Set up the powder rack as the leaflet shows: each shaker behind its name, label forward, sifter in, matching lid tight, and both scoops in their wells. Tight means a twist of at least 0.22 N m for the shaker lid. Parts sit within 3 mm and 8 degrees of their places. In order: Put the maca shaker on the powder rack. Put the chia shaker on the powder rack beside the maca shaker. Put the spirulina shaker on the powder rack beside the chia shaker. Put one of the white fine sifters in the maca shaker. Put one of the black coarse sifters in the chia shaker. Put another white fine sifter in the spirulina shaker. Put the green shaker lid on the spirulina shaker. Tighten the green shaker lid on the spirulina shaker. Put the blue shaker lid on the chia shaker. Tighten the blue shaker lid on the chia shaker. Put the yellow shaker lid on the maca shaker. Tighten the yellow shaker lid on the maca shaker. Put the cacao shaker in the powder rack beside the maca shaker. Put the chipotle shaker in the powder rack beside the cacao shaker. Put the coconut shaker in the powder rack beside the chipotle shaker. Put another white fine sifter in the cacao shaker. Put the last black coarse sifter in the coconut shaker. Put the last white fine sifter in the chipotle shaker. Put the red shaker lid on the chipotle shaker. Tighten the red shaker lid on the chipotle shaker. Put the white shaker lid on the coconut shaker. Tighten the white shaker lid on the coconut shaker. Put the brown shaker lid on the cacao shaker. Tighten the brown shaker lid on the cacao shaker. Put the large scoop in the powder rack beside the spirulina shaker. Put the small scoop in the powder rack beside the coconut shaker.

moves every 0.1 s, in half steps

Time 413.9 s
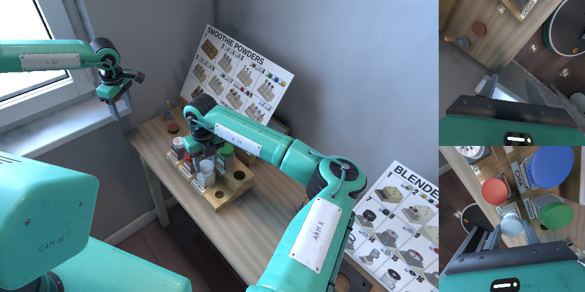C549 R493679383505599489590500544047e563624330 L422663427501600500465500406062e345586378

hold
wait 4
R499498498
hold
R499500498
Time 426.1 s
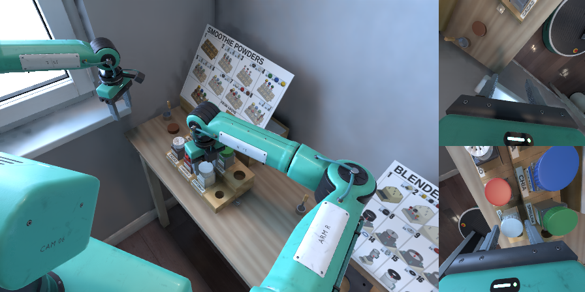C549 R492682383500600500586500551057e567624327 L422662427501600500465500406062e345586378

hold
R499500498500500500497
hold
R501498496500500500497
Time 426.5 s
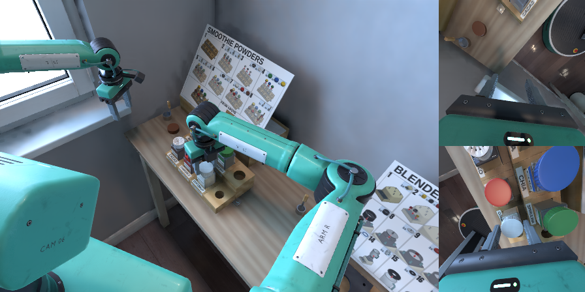C549 R492682383500600500586500550051e566624327 L422662427501600500465500406062e345586378

hold
R501498498502500499497
hold
R501498498500500500497
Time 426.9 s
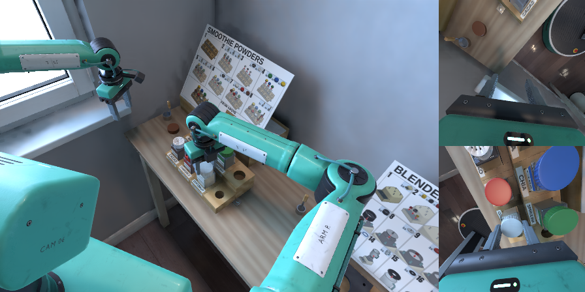C549 R492682383501600500586499550047e567624327 L422662427501600500465500406062e345586378

hold
hold
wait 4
R503498497
hold
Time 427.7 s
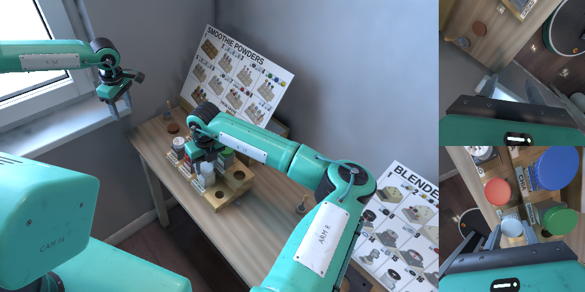C549 R493682383501600500586500550047e567624327 L422662427501600500465500406062e345586378

hold
hold
R501500498500508500500
R501500498500524500500
R501502498500546500500
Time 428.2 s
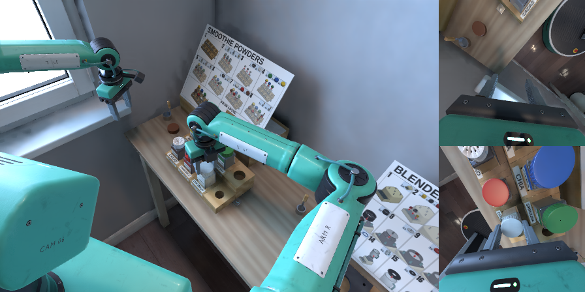C549 R493682383500600500590500543047e567624327 L422662427501600500465500406062e345586378

R501502498500570500500
R501502498500586500500
R501502498500590500500
R501502498500592500500
